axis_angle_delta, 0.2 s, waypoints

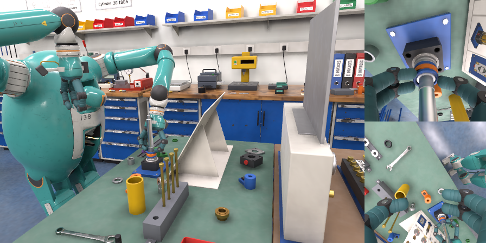R 323 -279 306, -1 0 -100, -84 54 0, 47, tips 0 -33 130, 12 31 131, -12 31 131. L 400 4 77, -5 -38 -92, 97 -26 5, 30, tips 0 26 130, 12 -20 130, -12 -22 131. Base. Camera 843 -850 457, -33 91 -26, 94 33 -4

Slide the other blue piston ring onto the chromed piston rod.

right position: 0.1 0.0 0.0; rotation: 0.72 -0.41 0.56 0.9; gripper: 4.8; thumb: 0.0 0.1 0.0; index: 0.0 -0.1 0.0; middle: 0.0 0.0 0.0
left position: 0.0 0.0 -0.3; gripper: 3.2; thumb: 0.0 0.2 0.0; index: 0.0 -0.2 0.0; middle: 0.0 -0.2 0.0
base: 0.0 0.0 0.0
